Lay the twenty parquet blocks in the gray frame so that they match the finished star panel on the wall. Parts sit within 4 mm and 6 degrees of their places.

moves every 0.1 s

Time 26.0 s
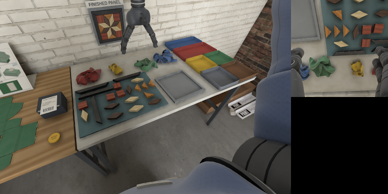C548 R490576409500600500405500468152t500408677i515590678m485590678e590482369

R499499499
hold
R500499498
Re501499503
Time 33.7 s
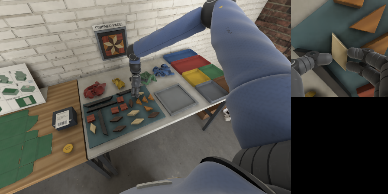C548 R481677420500600500481500402027t500474658i515524660m485524660e568531390

R499486498i500498499m500498499
R499483498t500503499i500497499m500497499
R499485499t500504499e500493499
R499489499t500504498i500496499m500496499e500494499
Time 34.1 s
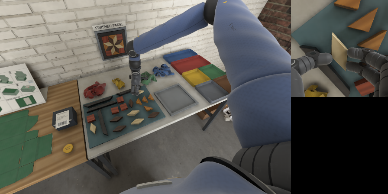C548 R481671420500600500481500402027t500474658i515524660m485524660e569528389

Rt500505498e500498500
Rt500506498i500495499m500495499
R499498499500500500500t500506497i500494498m500495498
Rt500507497m500494498
hold
Rt500508496i500493497m500493497
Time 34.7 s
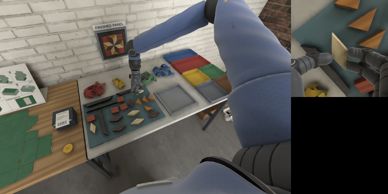C548 R481670420500600500481500402027t500474659i515524660m485524660e569526389

R502496498
R507492497t500509496i500492497m500492497
R520489495500501500500
R537487492500502500500t500510495i500491497e545506493
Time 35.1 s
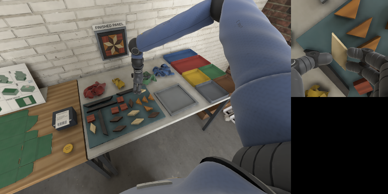C548 R488667418500600500480500402027t500474659i515523660m485523660e574525388

R551489490500503500500e559509489
R560493490500503500500t500512494i500491496m500491496e559505485
R562496491500503500500e556501482
R564497491499503499500t500513493i500489495m500490495e556501479
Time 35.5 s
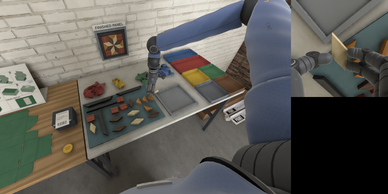C548 R514665415499600501475500403026t500474659i515523661m485523660e600526381

R562499490499503499500e554502477
R558502490500503499500e549505477
R551504492500503499500t500514492m500488495e545513478
R541508493e537524482
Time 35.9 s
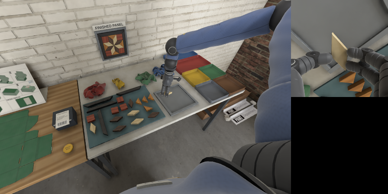C548 R538666412499600500471500404026t500474659i515523661m485523660e622528371

R527510496499501500500t500515492i500487494e527523487
R514510498500501500500e513518494
R504507499500501499500t500516491m500487494e504513499
R500503498e502513500
